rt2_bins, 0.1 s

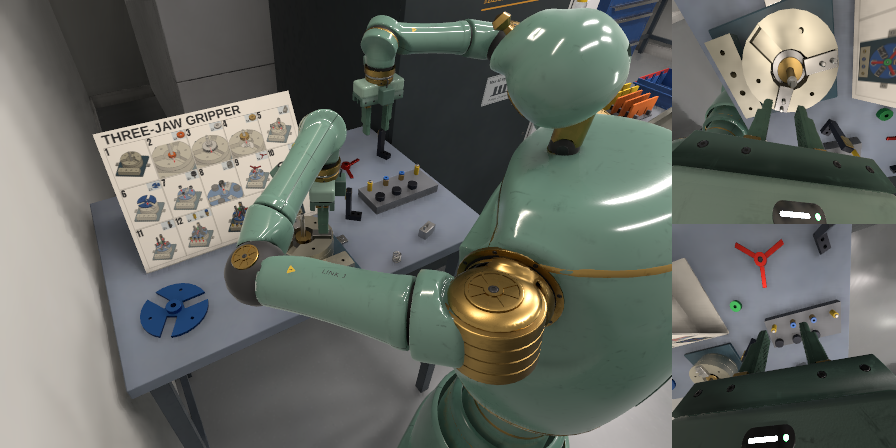R 520 -259 173, 0 0 -100, -48 -88 0, 43. L 471 34 101, 0 1 -100, 56 -83 -1, 32. Base. Camera 77 567 685, 42 -62 -67, -83 -56 0

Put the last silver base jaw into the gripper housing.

0 128 128 128 128 128 128 156 118 115 133 128 128 141 180 128 128 128
